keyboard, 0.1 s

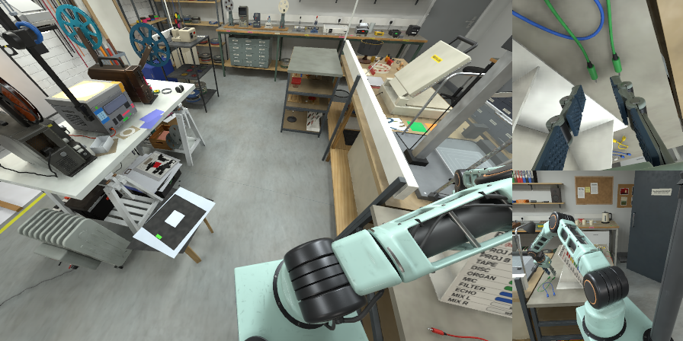R 795 663 252, 43 87 -25, 51 0 86, 40. Base. Camera 1587, 0 76 65, 100 0 0

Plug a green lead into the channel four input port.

> d1 f8 s1 x13
